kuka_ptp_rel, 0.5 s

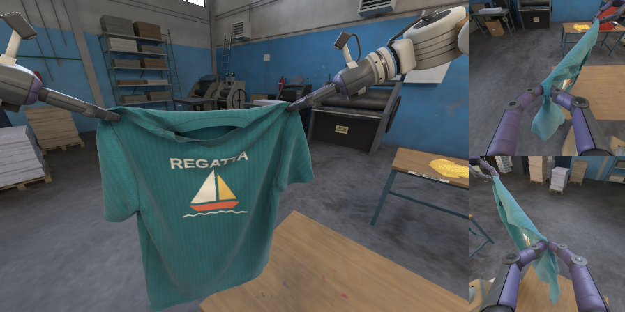R joints 150 52 -117 85 -43 45 -167, 481 -247 743, 50 71 -50, 82 -58 0, 0, tips 0 -8 147, 0 7 148. L joints 148 42 -115 94 -32 33 -149, 478 134 740, 49 -71 -50, -82 -57 0, 0, tips 0 5 147, 0 -9 148. Torso joints 701. Base. Head -13 24. Camera 105 -21 805, 89 -20 -41, -22 -98 0

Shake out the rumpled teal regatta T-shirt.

R: PTP_REL {A1 -0.11, A2 -0.09, A3 -0.04, A4 -0.18, A5 0.06, A6 0.06, A7 -0.06}
L: PTP_REL {A1 -0.10, A2 -0.11, A3 -0.03, A4 -0.17, A5 0.05, A6 0.04, A7 -0.05}
SET_base({forward -0.2, left 0.0, turn_left -0.05})
